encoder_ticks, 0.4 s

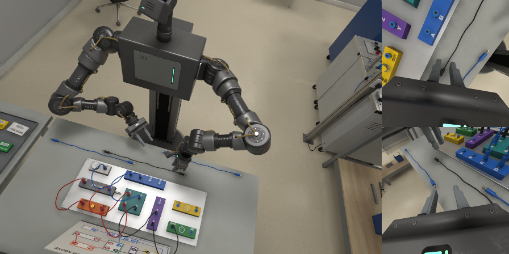R joints 49 28 -123 133 42 -49 -151, 321 20 891, 43 75 -50, 87 -50 0, 39. L joints 96 39 -121 129 -51 -21 -82, 423 200 908, 17 -22 -96, -95 -28 -10, 22. Torso joints 780. Base. Camera 885 224 1986, -56 0 -83, -24 96 16
2608,2370,652,3560,2526,1496,327,39,3142,2490,671,3519,1468,1806,1114,22,780,0,0,2048

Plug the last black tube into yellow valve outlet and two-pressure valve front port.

2609,2370,651,3560,2526,1496,329,39,3185,2320,618,3469,1330,1897,1220,22,780,0,0,2048
